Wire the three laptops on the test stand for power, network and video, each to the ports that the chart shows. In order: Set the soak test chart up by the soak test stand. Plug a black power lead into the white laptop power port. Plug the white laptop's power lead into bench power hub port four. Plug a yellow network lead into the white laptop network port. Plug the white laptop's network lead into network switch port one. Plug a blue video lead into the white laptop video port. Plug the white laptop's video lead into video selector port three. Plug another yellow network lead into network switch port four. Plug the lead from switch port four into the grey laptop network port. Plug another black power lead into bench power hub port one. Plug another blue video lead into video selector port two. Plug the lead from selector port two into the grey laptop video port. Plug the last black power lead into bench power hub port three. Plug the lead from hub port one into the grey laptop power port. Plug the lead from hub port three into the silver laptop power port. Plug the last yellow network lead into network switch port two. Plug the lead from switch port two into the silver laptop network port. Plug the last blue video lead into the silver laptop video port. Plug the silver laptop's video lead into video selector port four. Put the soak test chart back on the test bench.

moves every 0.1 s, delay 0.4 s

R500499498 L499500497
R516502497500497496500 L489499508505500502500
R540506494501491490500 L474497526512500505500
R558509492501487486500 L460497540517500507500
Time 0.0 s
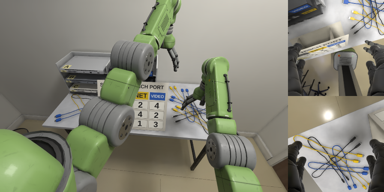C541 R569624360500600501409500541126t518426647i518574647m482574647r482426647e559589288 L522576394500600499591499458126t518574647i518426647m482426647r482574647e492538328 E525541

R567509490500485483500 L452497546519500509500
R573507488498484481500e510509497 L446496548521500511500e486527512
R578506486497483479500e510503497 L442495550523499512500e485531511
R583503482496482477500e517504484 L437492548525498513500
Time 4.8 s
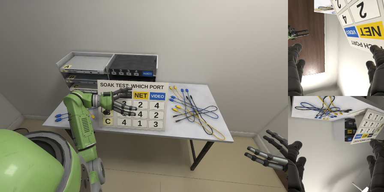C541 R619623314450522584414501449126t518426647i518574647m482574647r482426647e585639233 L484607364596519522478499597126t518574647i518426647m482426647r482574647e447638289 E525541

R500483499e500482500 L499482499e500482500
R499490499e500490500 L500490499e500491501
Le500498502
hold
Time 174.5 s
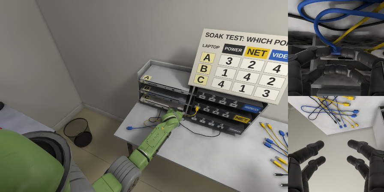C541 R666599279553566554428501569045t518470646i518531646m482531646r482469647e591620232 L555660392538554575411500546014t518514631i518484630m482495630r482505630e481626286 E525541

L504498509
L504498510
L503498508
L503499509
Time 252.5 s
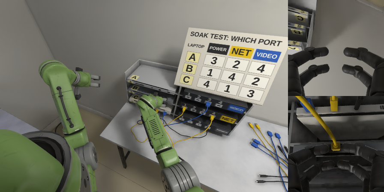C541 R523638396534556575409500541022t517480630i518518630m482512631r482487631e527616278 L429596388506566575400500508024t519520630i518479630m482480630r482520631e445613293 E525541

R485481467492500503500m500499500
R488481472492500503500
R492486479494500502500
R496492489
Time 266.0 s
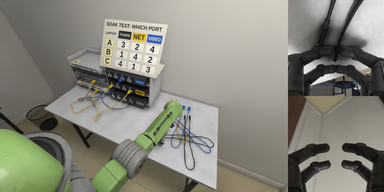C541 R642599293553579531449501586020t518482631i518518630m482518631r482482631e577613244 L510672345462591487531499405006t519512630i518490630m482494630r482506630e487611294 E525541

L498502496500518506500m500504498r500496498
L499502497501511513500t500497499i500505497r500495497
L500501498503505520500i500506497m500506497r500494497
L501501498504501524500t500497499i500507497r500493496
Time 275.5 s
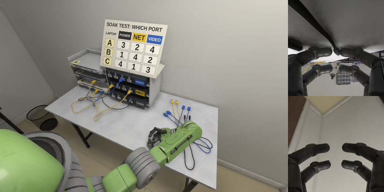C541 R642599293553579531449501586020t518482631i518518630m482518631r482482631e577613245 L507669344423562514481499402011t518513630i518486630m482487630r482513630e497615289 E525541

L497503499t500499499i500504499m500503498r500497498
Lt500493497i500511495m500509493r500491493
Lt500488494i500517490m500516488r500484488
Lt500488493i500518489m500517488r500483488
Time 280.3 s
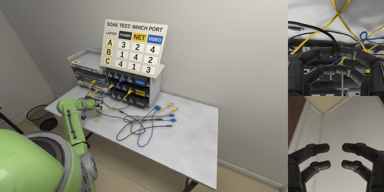C541 R642599293553578531449501586020t518482631i518518630m482518631r482482631e578613244 L423648401527564572406499535005t519511630i518489630m482495629r482505629e444621287 E525541

L515519527502499500500t499486491i500521486m500518488r500481487
L510513517
L505506508
Lt500487492i500519488m500517489r500483489
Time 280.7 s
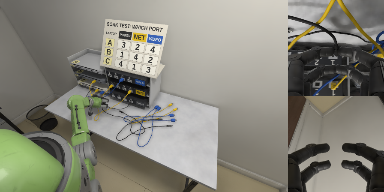C541 R642599293553578531449501586020t518482631i518518630m482518631r482482631e578613244 L430658416532562571409500541005t519511630i518490630m482495629r482505629e441620299 E525541

Lt500491495i500514492m500511494r500488493
Lt500493496i500511494m500509496r500491495
Li500512494
hold
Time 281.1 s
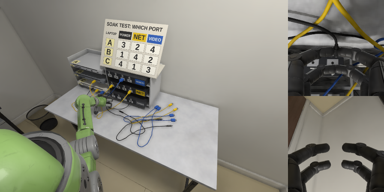C541 R642599293553578531449501586020t518482631i518518630m482518631r482482631e578613244 L433663423532561572409499541005t518510631i518489631m482495629r482505630e441620305 E525541

L501499499m500510495
hold
L501499499
hold
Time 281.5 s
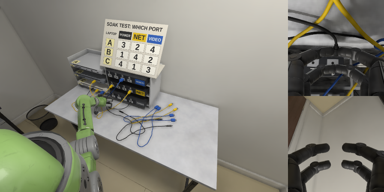C541 R642599293553578531449501586020t518482631i518518630m482518631r482482631e578613244 L433663423532561572409499541005t518510631i518489631m482495630r482505630e441621305 E525541

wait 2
L502498501502501499500
L504498504503501498500
L507497506504502498500
L509496508504502498500
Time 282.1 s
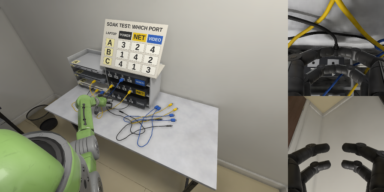C541 R642599293553578531449501586020t518482631i518518630m482518631r482482631e578613244 L434663423531561572409499540004t518510631i518490632m482495630r482505630e441621305 E525541

L507496508503501499500
L505496508502501499500
L504496506
L503496503
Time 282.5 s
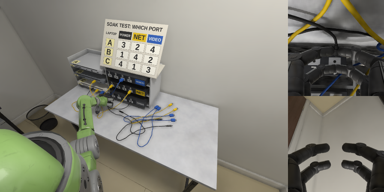C541 R642599293553578531449501586020t518482631i518518630m482518631r482482631e578613244 L436662425535557574409500543004t518510631i518490632m482495630r482505630e441621306 E525541

hold
hold
L500499499
hold
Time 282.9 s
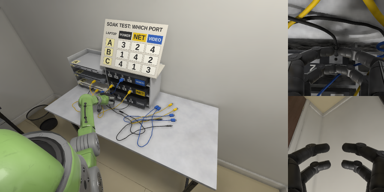C541 R642599293553578531449501586020t518482631i518518630m482518631r482482631e578613244 L438661428536555575410500544004t518510631i518490632m482495630r482505630e441620308 E525541

hold
L500497499
L501495500
L501495501
L501497501
L502499501
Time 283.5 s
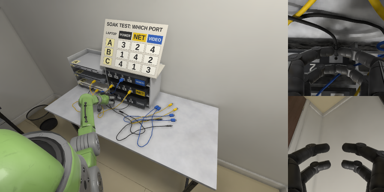C541 R642599293553578531449501586020t518482631i518518630m482518631r482482631e578613244 L438661429536555575410500543004t518510631i518490632m482495630r482505630e441620309 E525541

L502499502
L501499502i500512493r500490494
L501498502t500492495i500513492m500511494r500489493
L501496501501500500500t500491494i500515491m500513492r500487492
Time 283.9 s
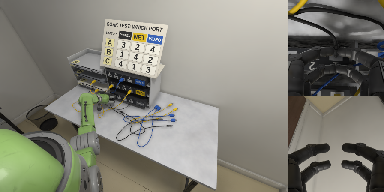C541 R642599293553578531449501586020t518482631i518518630m482518631r482482631e578613244 L438660429536555575410500543004t518510631i518489632m482495630r482505631e441619309 E525541

L501494501502500500500t500489493i500517489m500514491r500485490
L501493501503500499500t500488492i500519487m500516489r500483488
L501492501503500499500t500487491i500520486m500518488r500482487
L501491501503500499500t500485490i500522484m500519486r500480485
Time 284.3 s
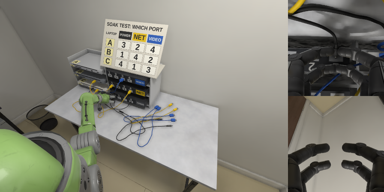C541 R642599293554578531449501586020t518482631i518518630m482518631r482482631e578613244 L439660430536556575410500544005t518510631i518489632m482495630r482505630e441619310 E525541

L501491502503500499500
Lr500480486
hold
hold
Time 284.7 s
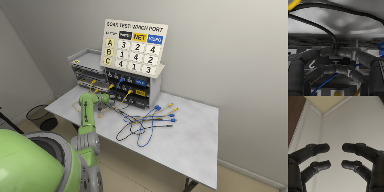C541 R642599293554578531449501586020t518482631i518518630m482518631r482482631e578613244 L439659430537553576410500543004t518510631i518489632m482495630r482505630e442620309 E525541

L501496501503500499500t500484488i500525481m500522483r500477483
L501495500504500498500t500481485i500529477m500525479r500474478
L502496502506500497500i500529476m500526478
L502496503508501497500r500474478
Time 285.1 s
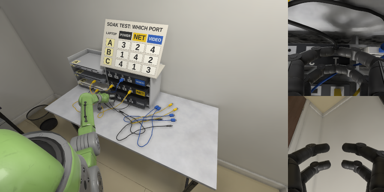C541 R642599293554578531449501586020t518482631i518518630m482518631r482482631e578613244 L439657430537552577410500543004t519510631i518489632m482495630r482505630e441620309 E525541

L503496504509501497500
L503496505509500496500
L503496505508500496500
L503495505508500496500
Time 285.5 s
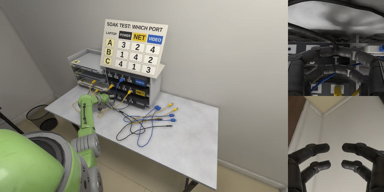C541 R642599293554578531449501586020t518482631i518518630m482518631r482482631e578613244 L439657430538548579410500543004t519510631i518489632m482495630r482505630e441621308 E525541

L504496505508500496500
L503498505507500497500
L503498504505500498500
L504498504
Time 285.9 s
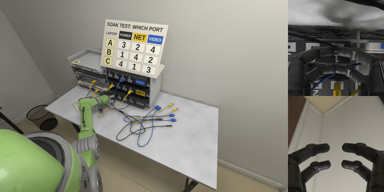C541 R642599293554578531449501586020t518482631i518518630m482518631r482482631e578613244 L439656431541537584410500544004t519510631i518489632m482495630r482505630e441624307 E525541

hold
L505498503
L505497503
L504497503
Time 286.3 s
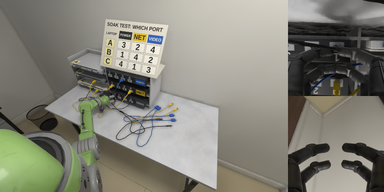C541 R642599293554578531449501586020t518482631i518518630m482518631r482482631e578613245 L439655433542528586410500544004t519510631i518489632m482495630r482505630e441626307 E525541

L503497501499500501500
L502498498497500502500
hold
L502498498499500500500
hold
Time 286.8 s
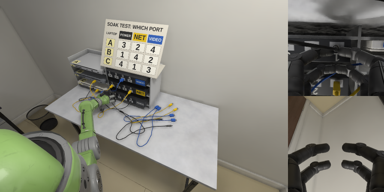C541 R642599293554578531449501586020t518482631i518518630m482518631r482482631e578613245 L440655433542528586410500544005t519510631i518489632m482495630r482505630e441626308 E525541

hold
Lm500526479
Lt500486490i500523483m500519486r500481486
Lt500497496i500508493m500503496r500497495
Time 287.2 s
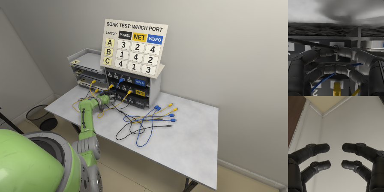C541 R642599293554578531449501586020t518482631i518518630m482518631r482482631e578613244 L439655432541532586410499543004t519510631i518489632m482495630r482505630e441625307 E525541

Lt500505499i500496498m500491500r500509500
Lt499506500i500494499m500489501r500512501
Lt499506501i500492500r500512502
Lt500503500i500496500r500509501
Li500499500
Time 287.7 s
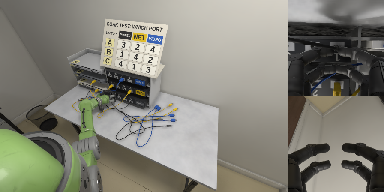C541 R642599293554578531449501586020t518482631i518518630m482518631r482482631e578613244 L440655432541532586410499543005t519511631i518490631m482494629r482506629e441625307 E525541

Lt500499500
Lr500501500
hold
Lr500499500
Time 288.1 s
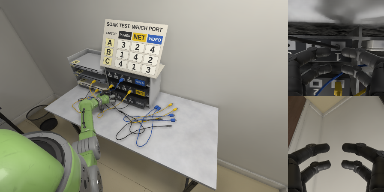C541 R642599293553578531449501586020t518482631i518518630m482518631r482482631e578613244 L440655432541532586410499543017t518517630i518483630m482484630r482518631e441625307 E525541

Lr500498500
hold
Lr500498500
L499498496
L497497492r500499501
L494496487499500501500r500499501
L492493483497501502500
L491490480492501504500
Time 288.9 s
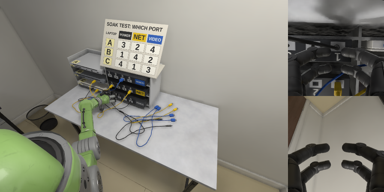C541 R642599293553578531449501586020t518482631i518518630m482518631r482482631e578613244 L440655432541532586410499543016t518516631i518484630m482484630r482517630e441625307 E525541

L490487478486500506500
L488485477482500508500e499480497
L488485477481500510500r500500499
L491487481484500508500
